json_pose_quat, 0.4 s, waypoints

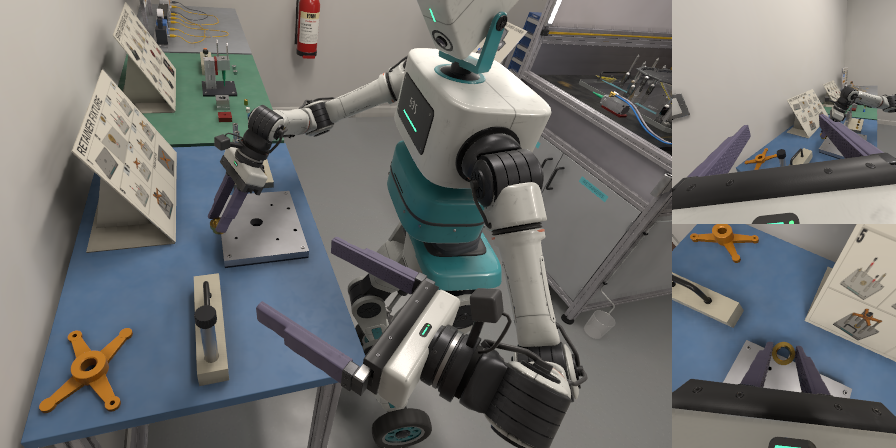R 557 9 75, 43 20 -88, 44 -90 0, 41. L 396 435 344, 73 -68 -7, -68 -73 2, 128. Base. Camera 446 761 709, -17 -75 -64, -99 13 11
{"right": {"position": [0.557, 0.009, 0.075], "rotation": [0.054, -0.945, -0.217, -0.238], "gripper": 0.041}, "left": {"position": [0.396, 0.435, 0.344], "rotation": [0.256, 0.683, -0.260, 0.632], "gripper": 0.128}, "base": [0.000, 0.000, 0.000]}

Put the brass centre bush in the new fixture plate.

{"right": {"position": [0.487, -0.036, 0.070], "rotation": [0.052, -0.948, -0.209, -0.234], "gripper": 0.031}, "left": {"rotation": [0.254, 0.684, -0.259, 0.633]}}
